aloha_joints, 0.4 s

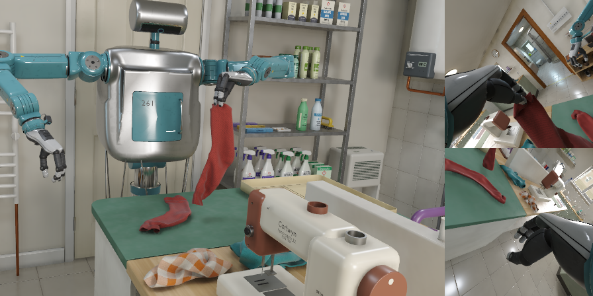R joints 27 90 -43 108 96 -36 -21, 407 -414 1002, 0 0 -100, 85 53 0, 35, tips 15 22 124, 21 72 126, 4 72 126. L joints 108 50 -99 105 118 -21 -21, 517 66 1242, 26 -47 -84, -40 74 -54, 0, tips 13 -41 126, 21 -53 126, 2 -52 126. Torso joints 402. Base. Camera 1829 -558 1417, -88 43 -21, 43 90 7
[1.881, 0.871, -1.736, 1.836, 2.068, -0.361, -0.363, 0.00, 0.013, -0.041, 0.126, 0.021, -0.053, 0.126, 0.002, -0.052, 0.126, 0.464, 1.566, -0.752, 1.888, 1.681, -0.621, -0.368, 0.37, 0.015, 0.022, 0.124, 0.021, 0.072, 0.126, 0.004, 0.072, 0.126, 0.402, 0.000, 0.000, 0.000]

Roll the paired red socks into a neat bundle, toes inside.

[1.947, 0.769, -1.806, 1.796, 1.983, -0.286, -0.215, 0.00, 0.019, -0.081, 0.107, 0.019, -0.030, 0.115, 0.005, -0.038, 0.119, 0.464, 1.566, -0.752, 1.888, 1.681, -0.621, -0.369, 0.37, 0.015, 0.021, 0.125, 0.021, 0.072, 0.126, 0.004, 0.072, 0.125, 0.402, 0.000, 0.000, 0.000]
